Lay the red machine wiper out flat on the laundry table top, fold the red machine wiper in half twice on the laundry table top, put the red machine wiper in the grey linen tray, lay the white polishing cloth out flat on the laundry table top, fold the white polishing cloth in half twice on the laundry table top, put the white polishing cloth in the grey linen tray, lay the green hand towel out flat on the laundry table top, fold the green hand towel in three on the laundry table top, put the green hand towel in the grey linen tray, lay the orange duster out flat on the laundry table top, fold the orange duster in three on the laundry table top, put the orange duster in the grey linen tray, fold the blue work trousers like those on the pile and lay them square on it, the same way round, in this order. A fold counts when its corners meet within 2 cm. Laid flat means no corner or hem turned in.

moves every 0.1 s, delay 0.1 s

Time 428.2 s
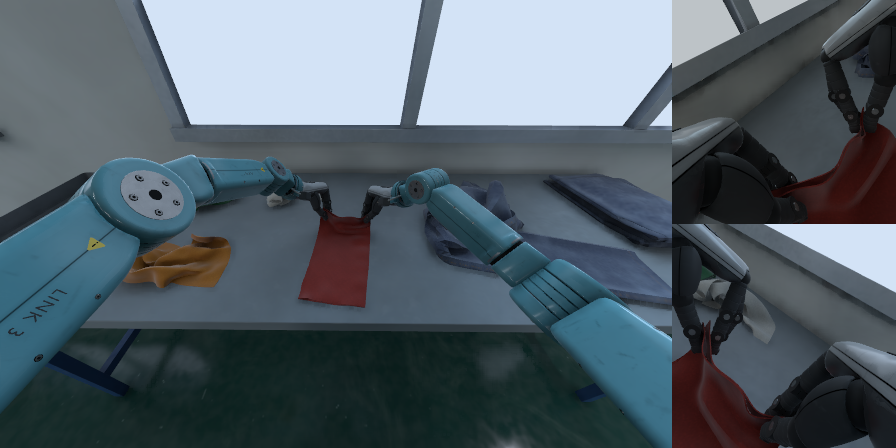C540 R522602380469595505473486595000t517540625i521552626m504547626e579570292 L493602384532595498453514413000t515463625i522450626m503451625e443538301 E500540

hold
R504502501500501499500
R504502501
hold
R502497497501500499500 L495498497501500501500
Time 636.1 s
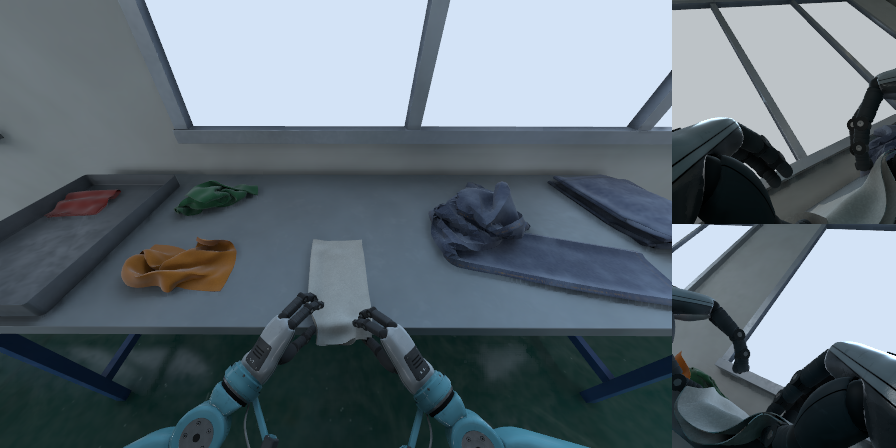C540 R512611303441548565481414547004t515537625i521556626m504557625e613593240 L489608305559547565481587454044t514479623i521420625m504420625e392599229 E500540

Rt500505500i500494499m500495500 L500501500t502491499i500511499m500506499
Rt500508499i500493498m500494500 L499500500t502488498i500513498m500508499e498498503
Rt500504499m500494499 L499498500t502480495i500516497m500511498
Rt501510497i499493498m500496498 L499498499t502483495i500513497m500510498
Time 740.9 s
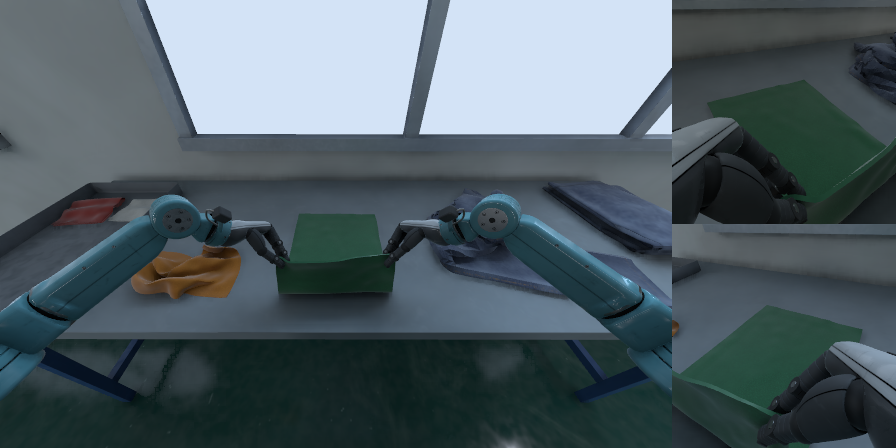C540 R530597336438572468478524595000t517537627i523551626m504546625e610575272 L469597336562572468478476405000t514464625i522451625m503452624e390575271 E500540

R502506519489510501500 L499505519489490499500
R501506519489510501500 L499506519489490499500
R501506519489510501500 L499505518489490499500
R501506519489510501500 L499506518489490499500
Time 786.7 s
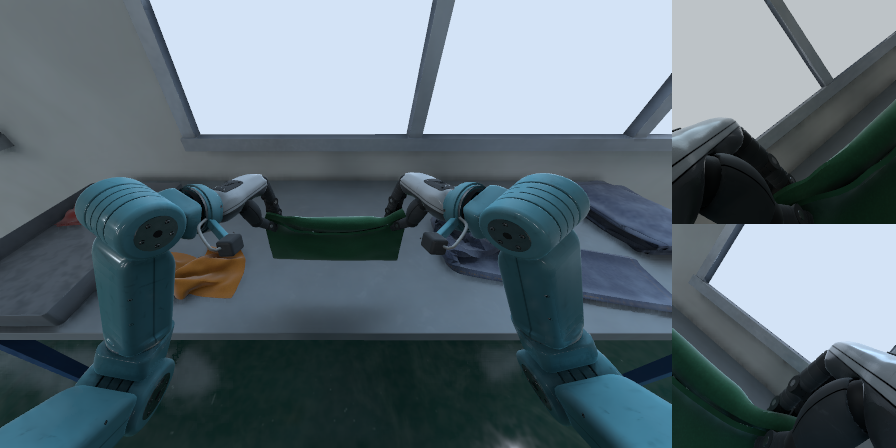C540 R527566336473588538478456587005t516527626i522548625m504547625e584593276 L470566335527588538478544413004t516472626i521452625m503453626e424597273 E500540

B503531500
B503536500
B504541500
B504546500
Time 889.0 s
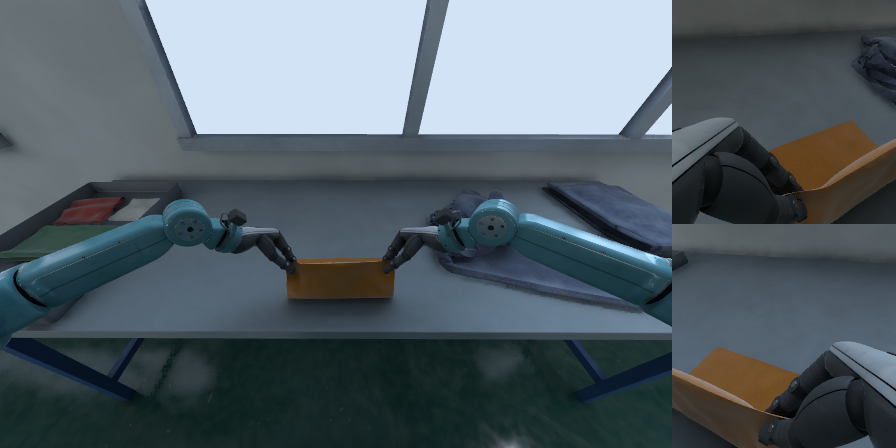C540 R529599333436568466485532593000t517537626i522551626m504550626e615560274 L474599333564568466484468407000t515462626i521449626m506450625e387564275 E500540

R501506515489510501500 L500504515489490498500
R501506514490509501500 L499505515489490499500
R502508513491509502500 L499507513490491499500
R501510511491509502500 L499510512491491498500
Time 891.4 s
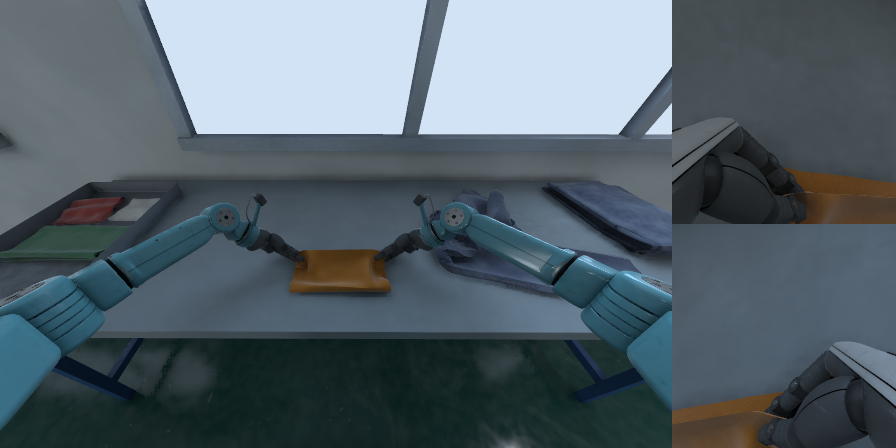C540 R530616353413540472516577562000t517537626i522551626m504550625e599568285 L475615353587540472515423438000t514462626i521449626m506450625e403571285 E500540

R501499501495503502500t499514495i498492497m500498498 L501500503495497498500t503475489i498515493m499506496
R500497499t498509497i499497498m500500499 L501498500t502487495i499506497m498501498
R500496497t498499498i499507500m500508500 L501496497t500502499i498490501m498492500
R499496498t498504498i500503500m500503500 L500496497t500498499i496495500m499498500
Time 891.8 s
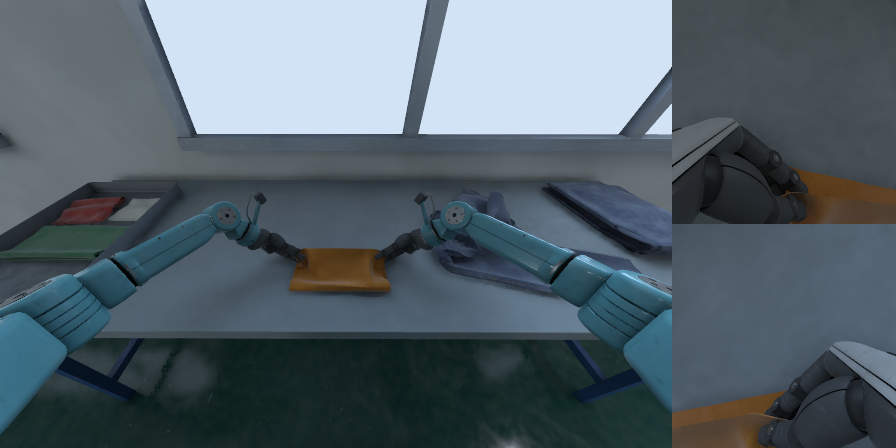C540 R530615353411537473516581557001t516536625i521553626m504553625e599568286 L475615353589537473516419443000t514461625i522448626m504447624e404571286 E500540

R500497498t498499498i500508498m500508500 L500497498t501504499i498492499m500493501
R500497498t499499499i500505498m500503500 L500497498t501503500i499497500m500497501
R505498499502501500500t500493500i500509499m500507500 L495497500502499500500t500508500i500493500m500492500
R510498501504501500500t500495501i500504501m500503501 L490498502504499500500t500504500i500498500m500497500
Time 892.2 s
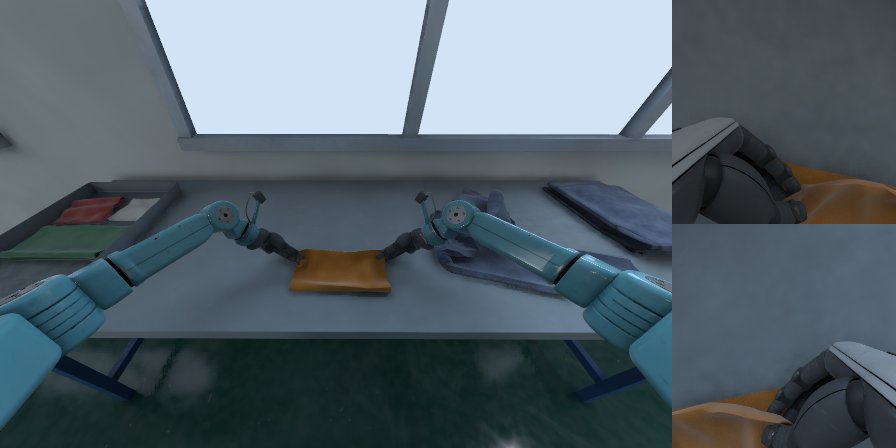C540 R530614352411537473516580557007t515537624i521559624m504559625e599567285 L475614352589537473516420443007t515464624i521441625m504442625e404571285 E500540

R513499502504501499500t500491501i500507501m500507500 L487499502504499500500t500508500i500493500m500493500
R513499502505501499500t500496500i500502501m500503500e509496494 L488499502505499500500t500503500i500498500m500498500
R513500502505502500500t500495500i500504500m500505500e510496493 L487500502505499501500t500506500i500494500m500495500
R512499501505501500500 L488500501505500501500
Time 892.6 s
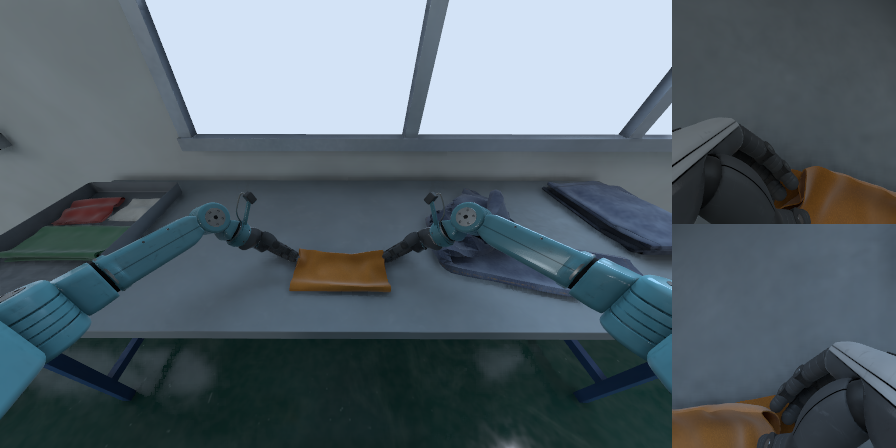C540 R535614354411540477518576562021t515529624i521566626m504565625e603567283 L470614354589539477518424438020t515470624i521436625m504436625e400571283 E500540

R512498500507497498500 L488498500507503502500m500497500
R511494500510493496500m500501500 L489495500510507504500
R510492499511490495500 L489493499511509505500
R509492497511490495500t501498500i500501500m500501500 L490492498511510505500t500501500i500499500m500499500
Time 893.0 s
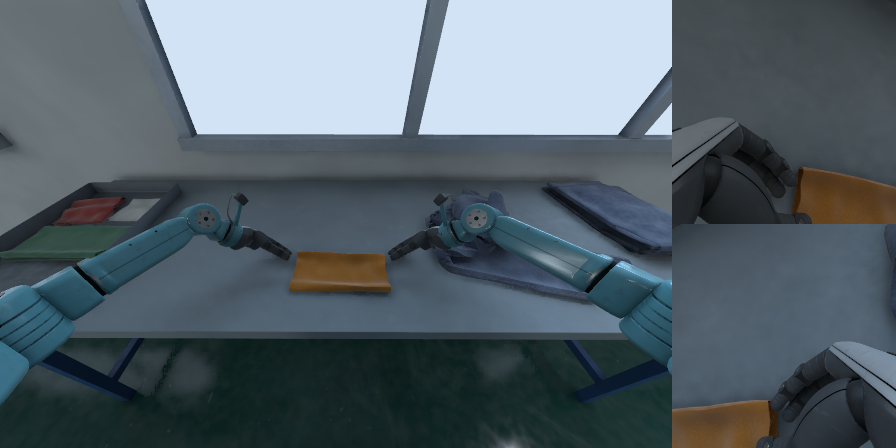C540 R540612354415547476516566573026t515526624i521568625m504568626e607565280 L464612354585547476516434427027t515474624i521432625m504432625e396570280 E500540

R507492494511490494500 L492491494511510506500
R503492490512490493500t500498500i500502500m500502500 L497490490512510506500t500502500i500498500m500498500
R500490488512490493500 L500490488512510506500i500499500
R500490488512490494500t500498500i500502500m500502500 L500491487512510507500t500502500i500498500m500498500
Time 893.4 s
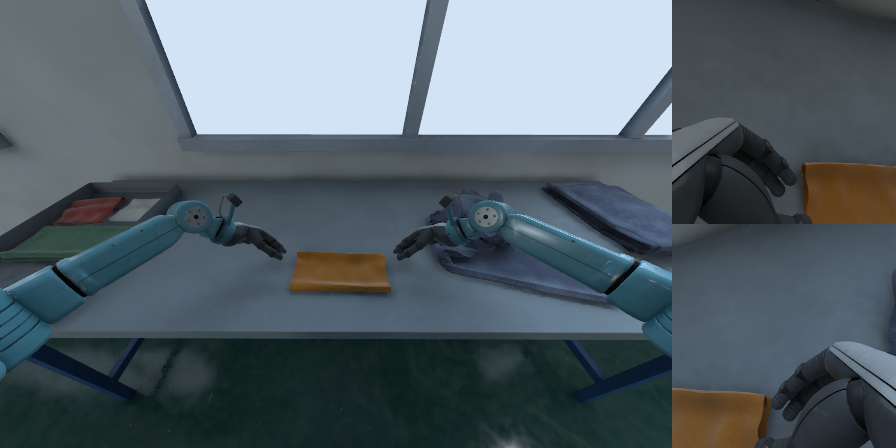C540 R543610350423557474511553584030t515525624i521569625m504569626e610564278 L462609351578557474510447416030t515475624i521431625m504431625e392568278 E500540

R501490488512490494500 L499491488512510507500i500499500
R501491488512489494500t500498500i500502500m500502500 L499491487512510506500t501502500i500498500m500498500
R500491488512489493500i500501500 L499490487512511506500
R501491488512490493500t500498500i500502500m500502500 L499491487512511507500t500502500i500498500m500498500
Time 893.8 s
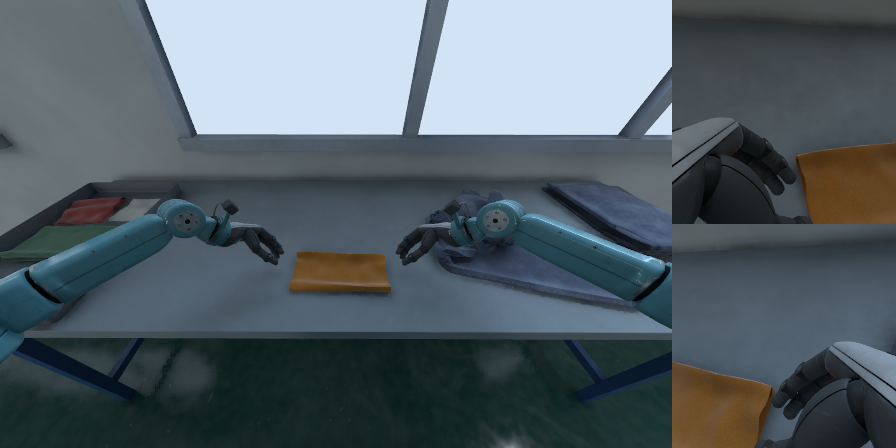C540 R543606345432569474501537593033t515523624i521571625m504571626e615561274 L461606345568569474502463407033t515477624i521429625m504429625e388566275 E500540

R501491488512490494500i500501500 L500491488512510507500i500499500m500499500
R501491488511490494500 L500492489511509506500
R500494492506494496500 L500495493507506503500
R499498497502498499500 L500498497502503501500
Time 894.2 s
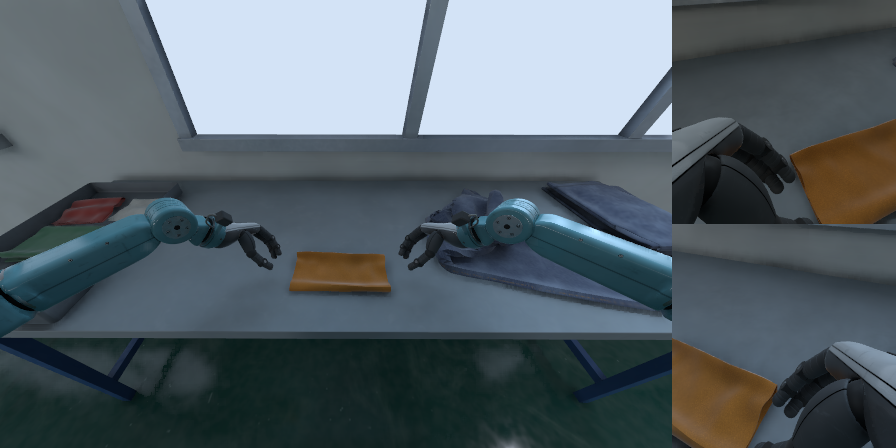C540 R544603341443579478491521597036t515521624i521572625m504573626e619559270 L461603341557579478491479403036t515478624i521428625m504428625e384564272 E500540

hold
hold
hold
R492503506500497493500 L510504508501502507500
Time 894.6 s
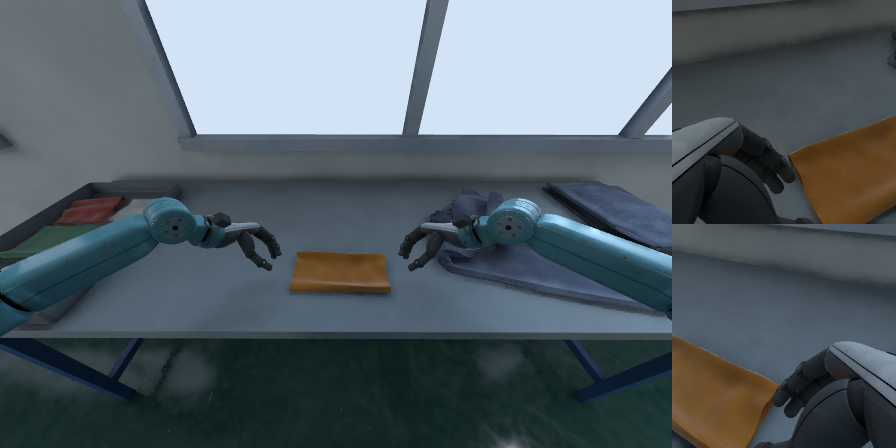C540 R544602340443579478490520597036t515521624i521572625m504573626e619559270 L461602340557579477490480403036t515478624i521428625m504428625e383564271 E500540

R483507512501495486500 L520508515501504514500
R477510514502495483500 L525510518502505517500
R478511513502495483500e472495530 L523510518502505517500
R477510514502495483500 L523510517502505517500
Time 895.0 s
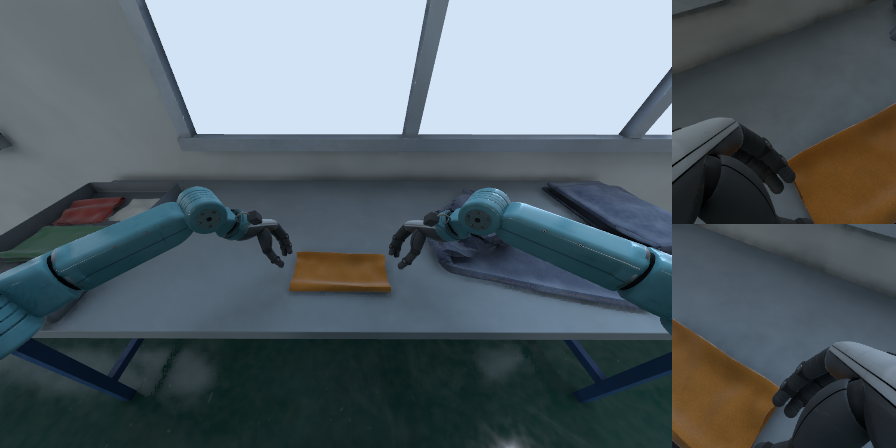C540 R538606344460589476488521597036t515521624i521572625m504573626e612559278 L468606346540589476488479403036t515478624i521428625m504428625e392563280 E500540

R477511515503495483500 L523511516502505517500
R482516511503496484500 L518516511503505516500e532494520
R488520506502497486500 L512520506503503514500
R494519503501498491500 L506518503502501509500
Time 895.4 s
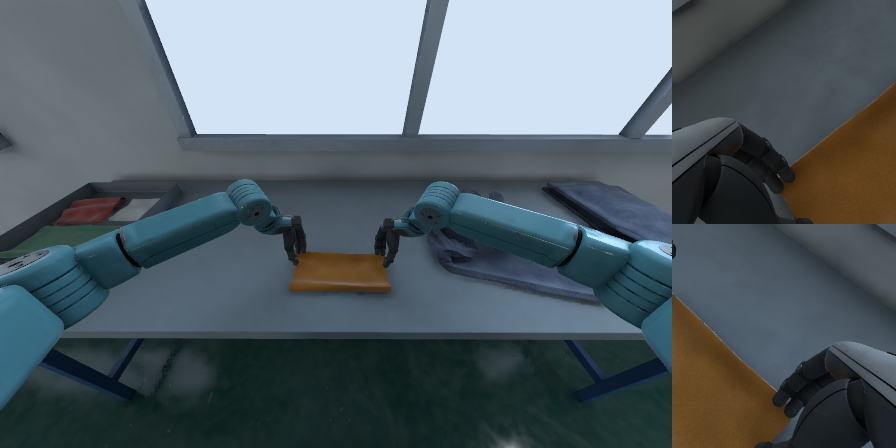C540 R530613350486596477487521597036t515521624i521572625m504573626e596558290 L475613352514596477486479403036t515478624i521428625m504428625e409562292 E500540

R498515502 L502514502
R500512501 L500511501
R500510500 L500509500
L500506500
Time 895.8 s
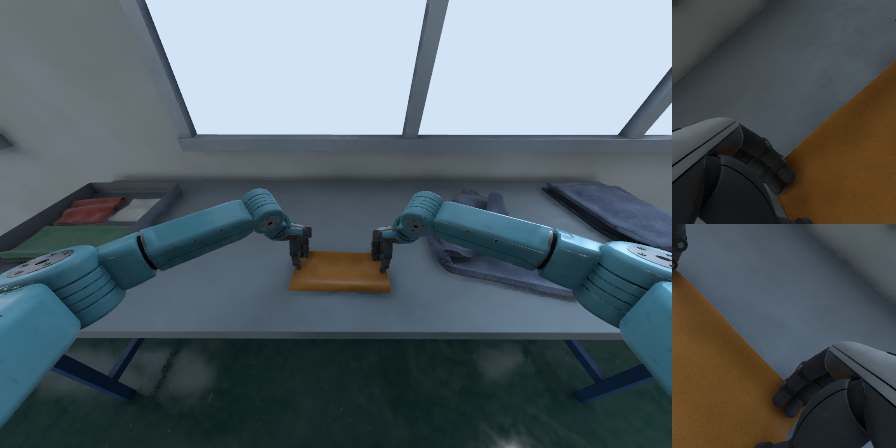C540 R530619351489597477486521597036t515521624i521572625m504572625e594560291 L476619353511597478487479403036t515478624i521428625m504428625e411564292 E500540

R500502500
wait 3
R500500499m500502500 L500499500
R500489499 L500488500m500498501
R499478499500501501500t500497500i500503500m500505501 L497477499500501499500t500502500i500499500m500497501
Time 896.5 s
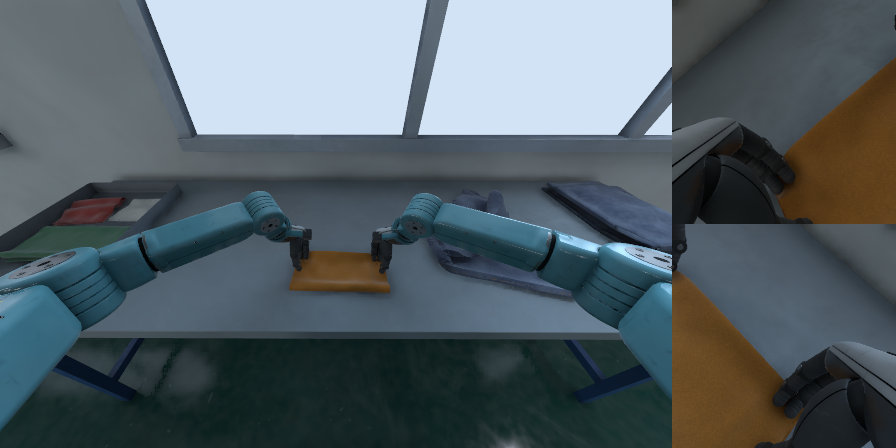C540 R530618350489597477486521597036t515521624i521572625m504573625e595559291 L476617352511597478487479403036t515478624i521428625m504428625e411563292 E500540

R497475497502506502500t500496500 L487476494502501493500m500498500
R496481493502512503500t500497500m500502500 L476483489503501487500t500503500i500498500
R494485492503515505500t500495500i500505500m500504500 L471485486503501483500
R494486492503515505500t500498500i500502500m500502500 L470483486503501483500t500502500i500497500m500498500
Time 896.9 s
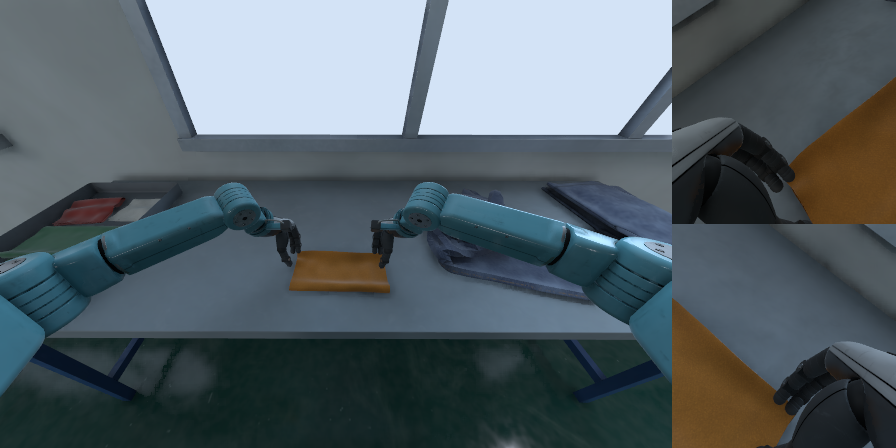C540 R528609349484597482497518598043t515518624i521575625m504576625e596557291 L470609350522596481483484403040t515481624i521426625m504426625e402562288 E500540

R495487492503515505500t500493500i500507500m500506500e504496499 L471484485503501483500i500498500
R495488493503514504500i500505500 L472487486503501484500e465496467
R497492496502509503500 L482492491501500490500
hold
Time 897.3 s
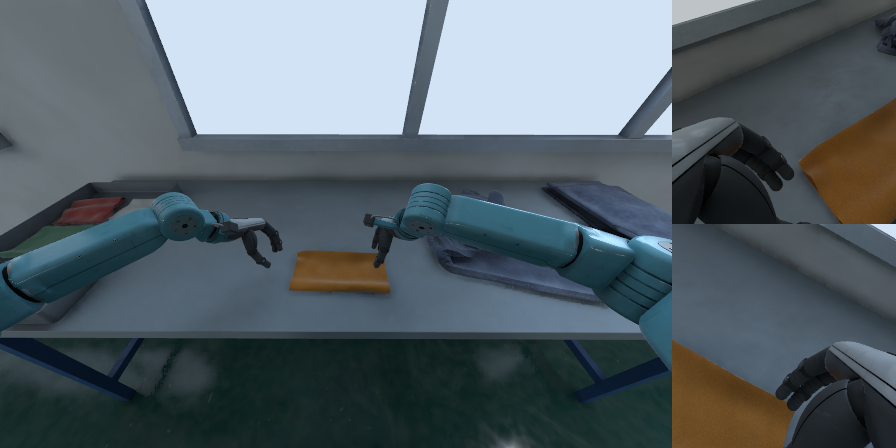C540 R526604346474596491517514598056t515511624i521582625m504582626e598556290 L458603344544588485480493402043t515482624i521424625m504424625e384561272 E500540

hold
R500501500 L500501500500500500500
L499500500
hold
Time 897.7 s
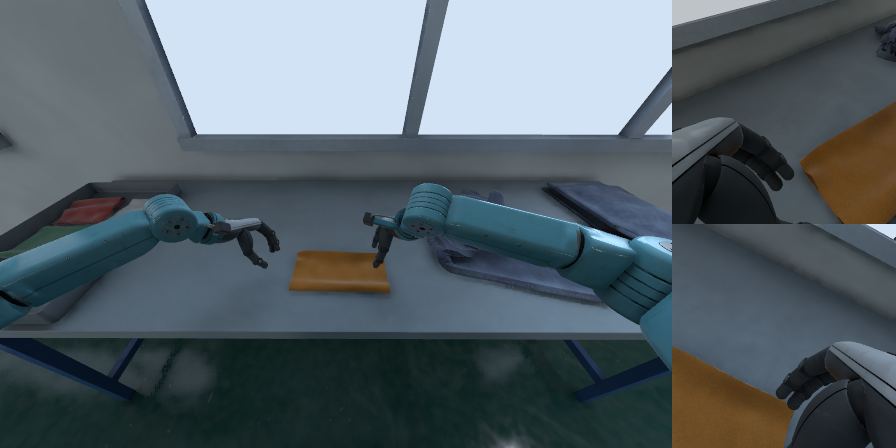C540 R526604346473596491517514597057t515511624i521583625m504583626e598556290 L458603343545588485480493402043t515482624i521424625m504424625e383561272 E500540

hold
R492504499500506497500i500501500m500501500 L496501494505502500500t500501501m500499500
R484506498500512494500t500498500i500502500m500502500 L491501488510504499500t500502501i500499500
R479507498500514493500 L487500484513504499500m500499500
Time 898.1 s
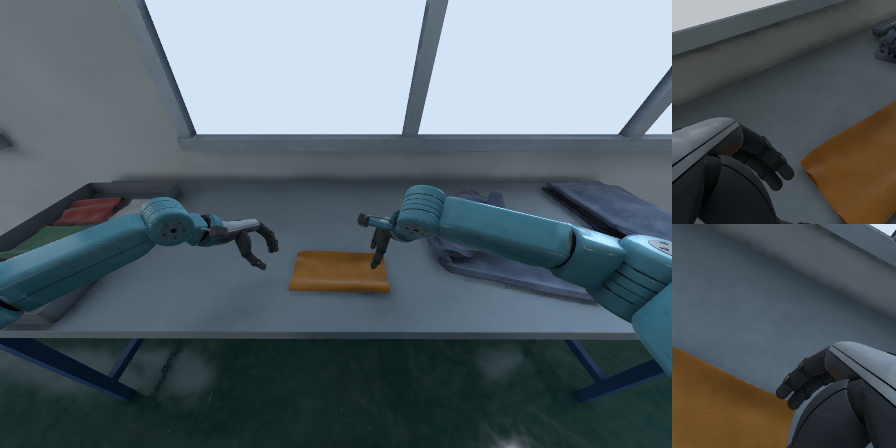C540 R522605346477597493526513596058t515510624i521583625m504584625e593557292 L456603341545589489477500403045t515483625i521424625m504423625e380561268 E500540

R480507498500514493500i500502500m500502500 L488499484513504499500i500498500m500499500
R481508498500515493500 L490500484513504499500m500499500
R482508498500515493500t501498500i500502500m500502500 L490500484513504499500t501501500m500498500
R481508498500514493500 L489501484513504499500i500499500m500499500
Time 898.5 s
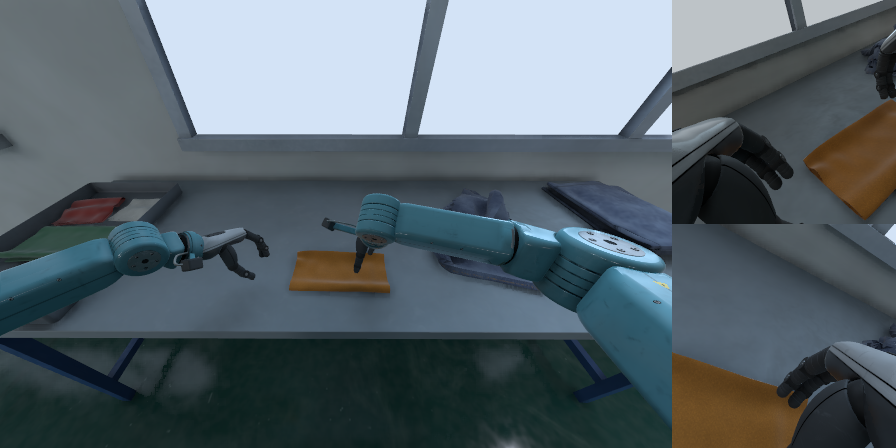C540 R515608345484599496544510589061t515509624i521585625m504585625e582558296 L452603336545589503472517405047t515484625i521422625m504422626e375560260 E500540

R481507498500514493500t500498500i500502500m500502500 L488500484513504499500t500502500i500498500m500499500
R480507498500515493500 L488500484513504499500i500499500m500499500
R480507499501515493500t500498500i500502500m500502500 L488500484513504499500i500499500
R480508499501514493500 L488501484512504498500i500499500m500499500
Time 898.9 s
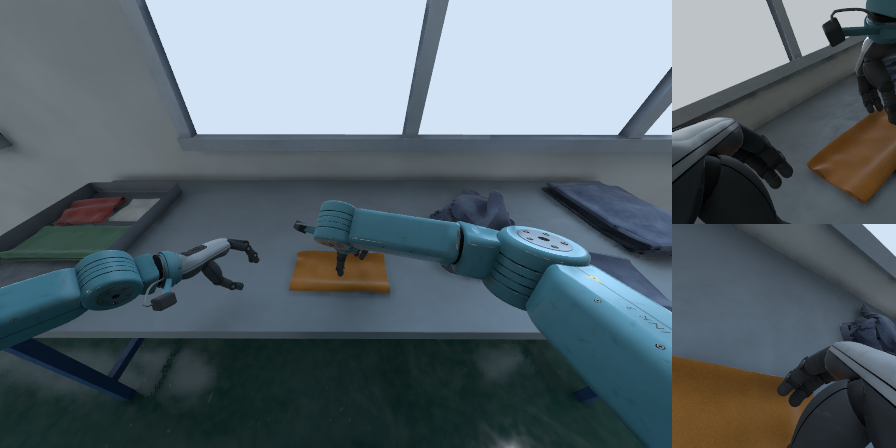C540 R507612345495600499565504576066t515506624i521587625m504587625e561560299 L447602329547586519467537413050t515486625i521421625m504421626e369556246 E500540

R482509499500513494500e460500498 L489501485511504499500
R489515499500508496500 L493501490507503500500
R497520500
R500517500
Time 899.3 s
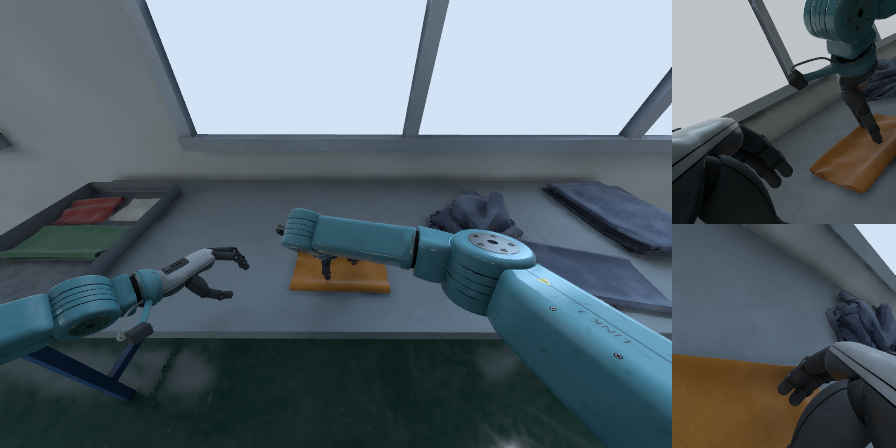C540 R502616344501600499574500567068t515506624i521588625m504588625e550561299 L444603325549583526464547419051t515486625i521420625m504420626e367554241 E500540

R500509500 L501500500
R499504500
R500504500500499500500
R500503500500493500500
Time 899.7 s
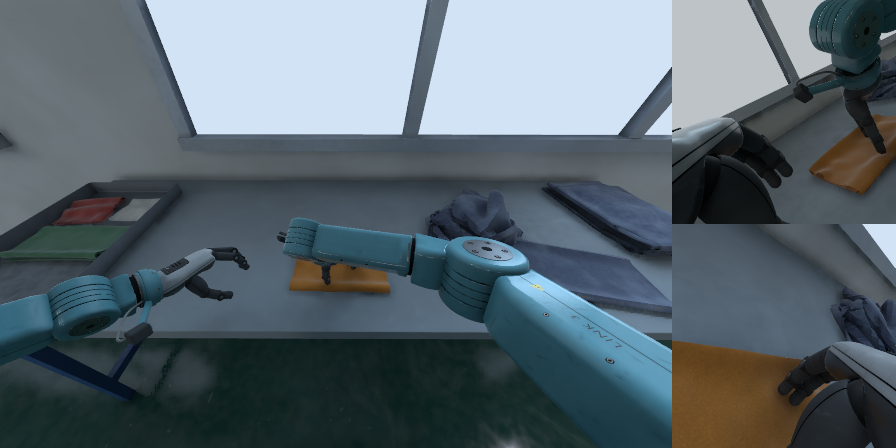C540 R502620344501600500574500568068t515506624i521588625m504588625e549563298 L444602325549583526464547419051t515486625i521420625m504420626e367554241 E500540

R500503500500485500500
R500503499500481500500
R501503499500481500500
R501503499500481500500t499500500e519495502
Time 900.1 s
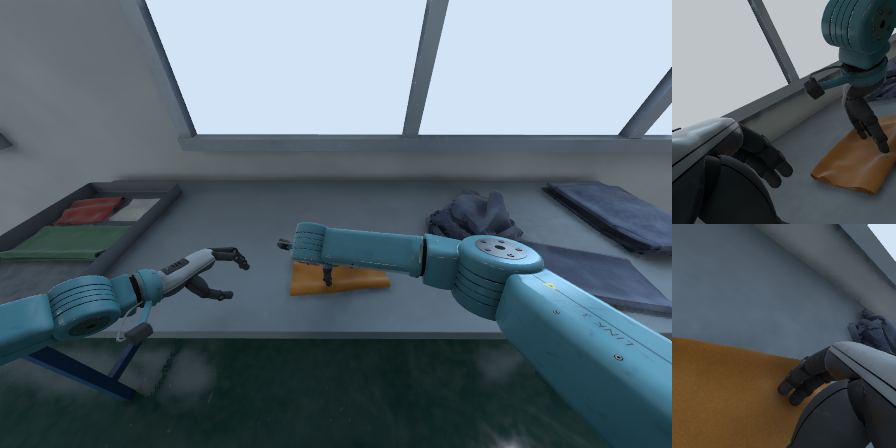C540 R502620344500600500556500583068t516505624i521588625m504588625e556563299 L444602325549583526464546419051t515486625i521420625m504420626e367554241 E500540

R500503500500480500500
R500503500500480499500t498501500m501500500
R501503499500480499500
R501503499500480500500
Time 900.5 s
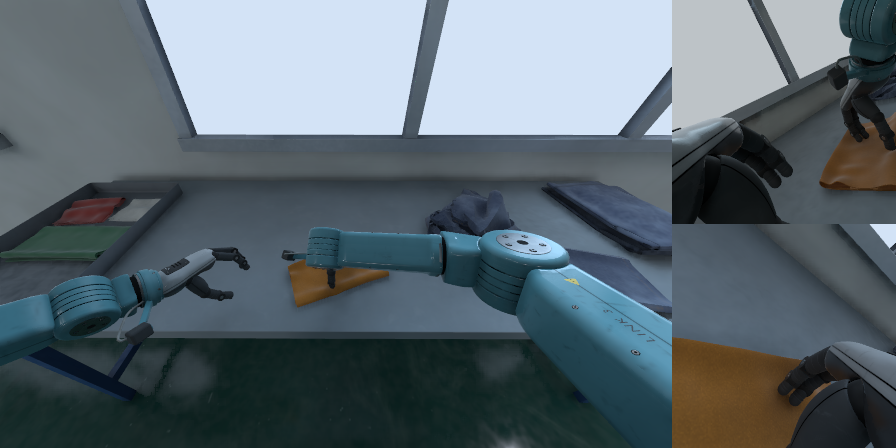C540 R502620344500600500531500595068t516505624i521588625m504588625e563561299 L444603325549583526464546419051t515486625i521420625m504420626e367554241 E500540

R501503499500480500500
R501502500500480500500t498501500
R501502500500481500500
R501502500500481500500e516494500
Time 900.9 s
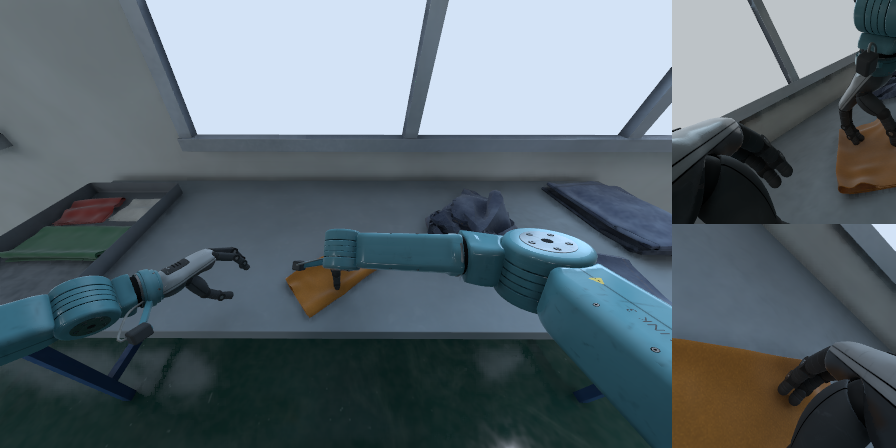C540 R502620344500600500507500600068t515505624i521588625m505588625e569560299 L444603325549583526464546419051t515486625i521420625m504420626e367554241 E500540

R501503499500480500500m500501500
R501503499500480500500
R501502499500480500500
R501502499500480500500m499500500
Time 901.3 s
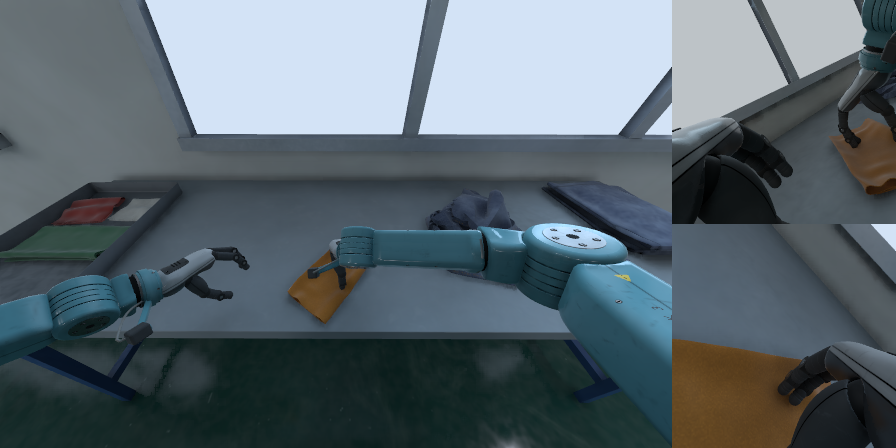C540 R502620344500600500476501597068t515505624i521588625m504588625e577557298 L444602325549583526464546419051t515486625i521420625m504420626e367554241 E500540

R500502499500480500500
R501502500500481500500
R501502500500482500500e509494499
R501502501501488501500e506495499
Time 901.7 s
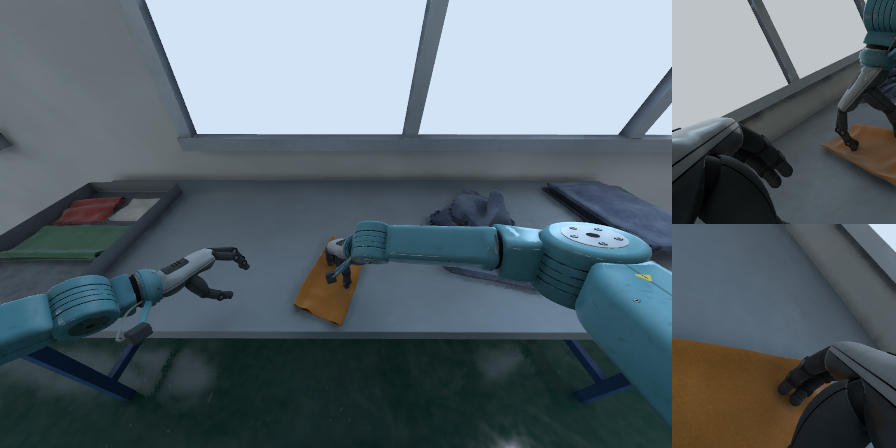C540 R502620344501600500451501587068t515506624i521588625m503588625e581555298 L444602325549583526464546419051t515486625i521420625m504420626e367554241 E500540

hold
R500503500500499500500t500501500m501500500
hold
hold
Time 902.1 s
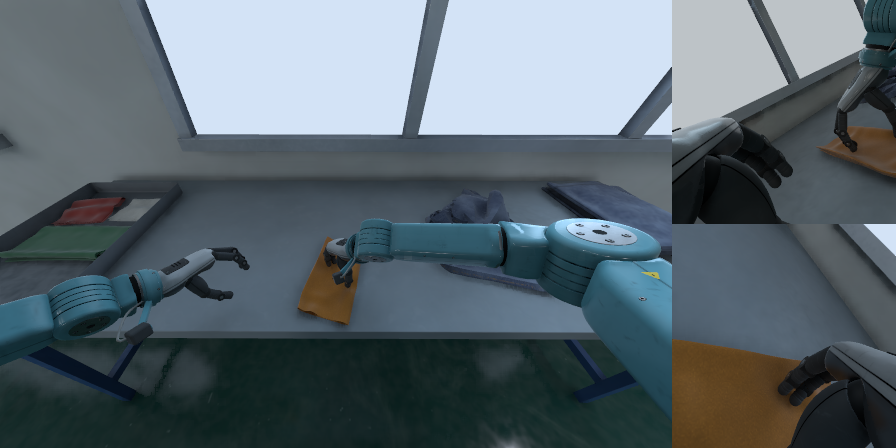C540 R502620344500600500447500585068t514505624i521588625m504588625e581555298 L444602325549583526464546419051t515486625i521420625m504420626e367554241 E500540

hold
hold
R501503499500492500500t500501501
R501503499500484500500
R501502499500481500500m500500501
